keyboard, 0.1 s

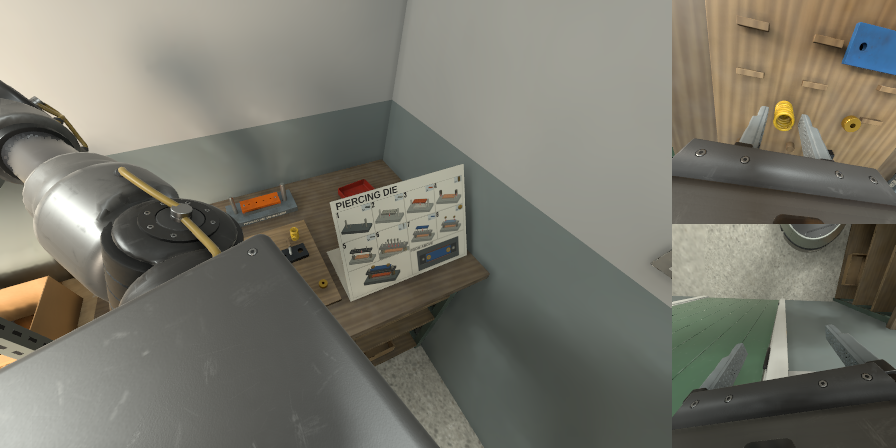R 574 365 -60, 0 100 0, -62 0 78, 110. L -332 669 323, -1 100 0, -36 0 93, 43. Base. Head 52 48. Camera 722, 0 74 67, 100 0 0

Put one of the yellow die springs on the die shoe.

L> x27
